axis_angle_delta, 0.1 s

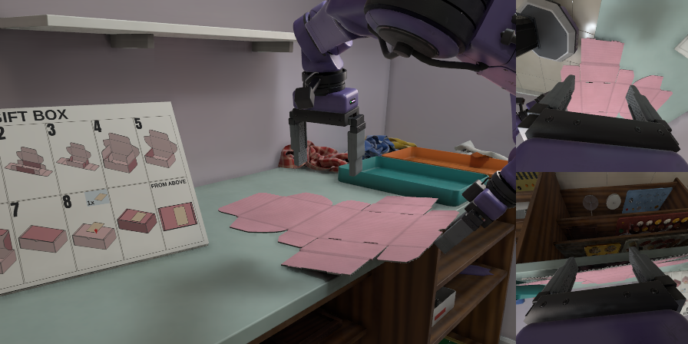R 366 -53 828, 61 9 -79, -14 99 0, 94. L 497 197 993, 2 -18 -98, 100 8 1, 94. Base. Camera 50 878 1166, 64 -73 -23, -75 -67 2

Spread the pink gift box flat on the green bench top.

right position: 1.6 0.1 0.0; rotation: 0.12 -0.98 0.14 0.1
base: 0.0 0.0 0.0
